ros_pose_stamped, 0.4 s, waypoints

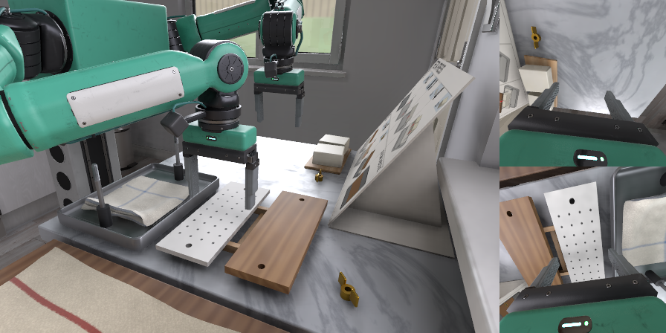R 553 -240 838, 0 0 -100, -100 -2 0, 98. L 537 80 895, 0 14 -99, -100 1 0, 91. Base. Camera 793 -641 1089, -39 83 -39, 90 43 1
right_pose: {position: {x: 0.5530, y: -0.2404, z: 0.8385}, orientation: {x: 0.713, y: -0.701, z: 0.002, w: 0.000}}
right_gripper: {position: 0.0983}
left_pose: {position: {x: 0.5367, y: 0.0799, z: 0.8948}, orientation: {x: -0.702, y: 0.709, z: 0.047, w: 0.049}}
left_gripper: {position: 0.0910}
base: {forward: 0.0000, left: 0.0000, turn_left: 0.000}

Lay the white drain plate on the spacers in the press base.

right_pose: {position: {x: 0.5531, y: -0.2404, z: 0.8387}, orientation: {x: 0.713, y: -0.701, z: 0.002, w: 0.000}}
left_pose: {position: {x: 0.6628, y: 0.1228, z: 0.8579}, orientation: {x: -0.737, y: 0.676, z: 0.002, w: 0.001}}
